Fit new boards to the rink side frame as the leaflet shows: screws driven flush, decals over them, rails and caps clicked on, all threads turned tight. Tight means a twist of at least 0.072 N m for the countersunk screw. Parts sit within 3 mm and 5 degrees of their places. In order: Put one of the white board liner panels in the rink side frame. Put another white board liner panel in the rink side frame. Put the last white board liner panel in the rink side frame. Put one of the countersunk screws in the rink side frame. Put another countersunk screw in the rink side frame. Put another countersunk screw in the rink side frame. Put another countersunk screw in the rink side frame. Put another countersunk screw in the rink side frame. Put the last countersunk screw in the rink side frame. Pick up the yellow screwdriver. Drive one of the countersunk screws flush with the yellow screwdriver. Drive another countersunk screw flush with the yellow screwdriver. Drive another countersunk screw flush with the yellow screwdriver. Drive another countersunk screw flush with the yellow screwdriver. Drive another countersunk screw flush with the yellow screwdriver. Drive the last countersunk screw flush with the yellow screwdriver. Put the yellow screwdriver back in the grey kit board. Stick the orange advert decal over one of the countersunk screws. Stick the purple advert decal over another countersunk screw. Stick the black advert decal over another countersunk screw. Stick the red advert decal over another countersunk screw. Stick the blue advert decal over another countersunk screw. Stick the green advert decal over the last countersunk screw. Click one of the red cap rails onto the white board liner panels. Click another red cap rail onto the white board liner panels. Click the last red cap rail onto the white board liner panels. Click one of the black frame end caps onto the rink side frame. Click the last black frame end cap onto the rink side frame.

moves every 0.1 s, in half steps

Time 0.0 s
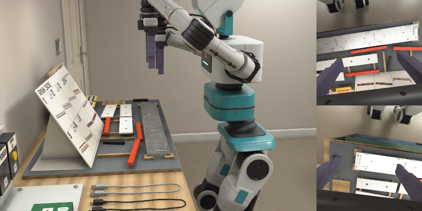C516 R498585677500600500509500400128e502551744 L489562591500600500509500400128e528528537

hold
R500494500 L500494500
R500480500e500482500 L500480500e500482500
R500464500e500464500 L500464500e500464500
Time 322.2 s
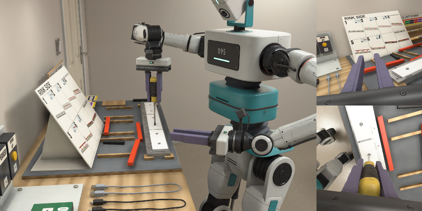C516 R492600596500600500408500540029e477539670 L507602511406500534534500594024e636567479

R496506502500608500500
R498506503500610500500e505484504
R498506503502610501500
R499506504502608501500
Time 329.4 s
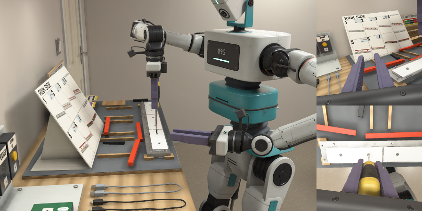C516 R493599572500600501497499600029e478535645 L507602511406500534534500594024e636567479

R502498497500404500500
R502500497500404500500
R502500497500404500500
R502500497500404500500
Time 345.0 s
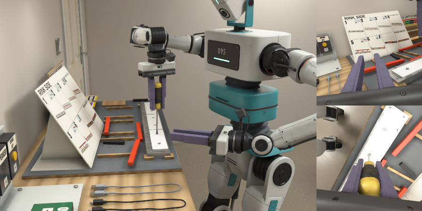C516 R495600571500600500407500464029e477540643 L507602511406500534534500594024e636567479

R496506499500600500500
R494506501500600500500
R496506502500600500500
R496506502500600500500
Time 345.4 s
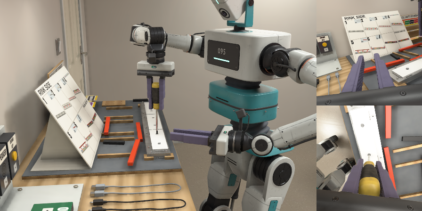C516 R494600571500600500407500536029e477538644 L507602511406500534534500594024e636567479

R496506502500600500500
R498506503500600500500e502484507
R498506503500600500500
R498506503502600501500
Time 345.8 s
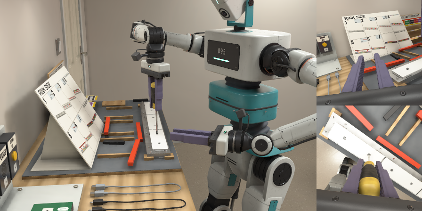C516 R494600571500600500447500585029e478535645 L507602511406500534534500594024e636567479

R499506504502602501500
R499506504500602500500
R499506504500600500500
R499506504500600500500
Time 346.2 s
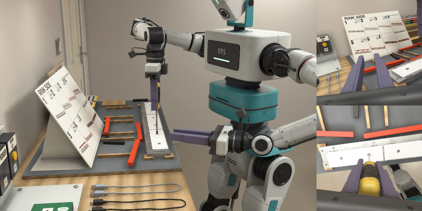C516 R494600572500600500528500596029e478532646 L507602511406500534534500594024e636567479

R501506506500594500500
R500506503501560498500
hold
hold
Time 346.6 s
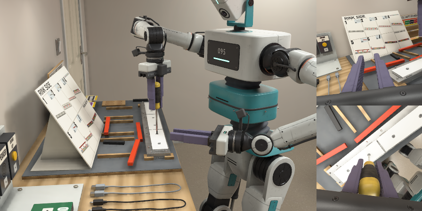C516 R494600573500600500566500575029e479531647 L507602511406500534534500594024e636567479

R499506502502502501500
hold
R499506502
R499504502500498500500
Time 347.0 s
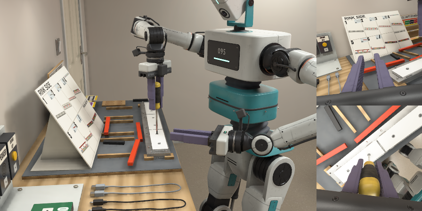C516 R494600573500600500567500575029e479531646 L507602511406500534534500594024e636567479

R499498502500490500500
R499492502502476501500
R498492499502446501500
R498496496500418500500
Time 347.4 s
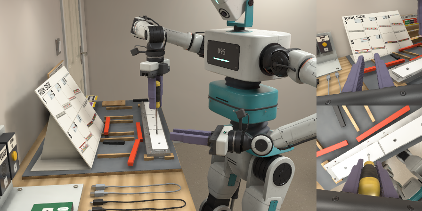C516 R494599573500600500555500583029e479531646 L507602511406500534534500594024e636567479

R499500494500406500500
R498500496500404500500e499508494
R501500496500404500500
R501498496500404500500
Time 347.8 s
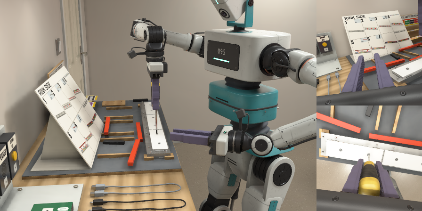C516 R493599572500600500479500598029e478534645 L507602511406500534534500594024e636567479

R502500497500404500500
R502500497500404500500
R504500498500404500500
R504500498500404500500
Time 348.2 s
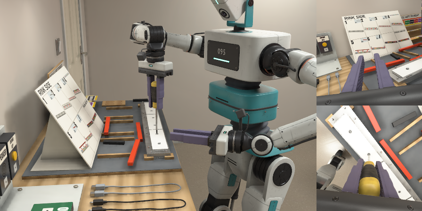C516 R494599571500600500420500560029e478537644 L507602511406500534534500594024e636567479

R504500498500404500500
R503500500500404500500
R503500500500404500500
R504500501500404500500
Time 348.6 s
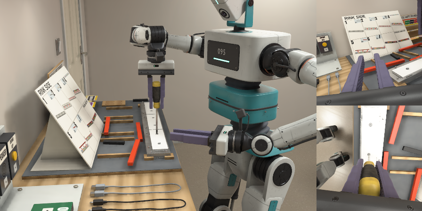C516 R495599571500600500400500491029e477540644 L507602511406500534534500594024e636567479

R504500501500404500500e499504502
R503500502500404500500
R503500502500404500500
R503500502500404500500
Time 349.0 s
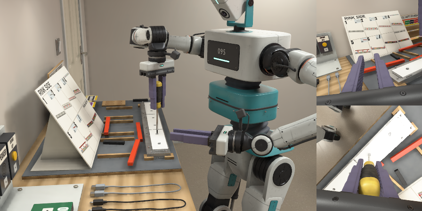C516 R495599571500600499431499427029e477541644 L507602511406500534534500594024e636567479

R500500503500404500500
R500498503502404501500
R502498504502404501500
R502500504500404500500
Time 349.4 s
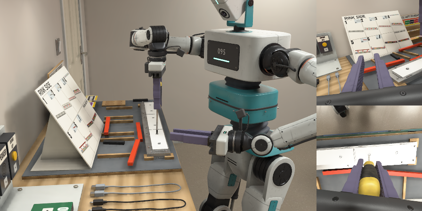C516 R496599572500600500487499401029e476544644 L507602511406500534534500594024e636567479

R499500504501404498500
R498500503500404500500
R498500503500404500500
R498500503502410501500
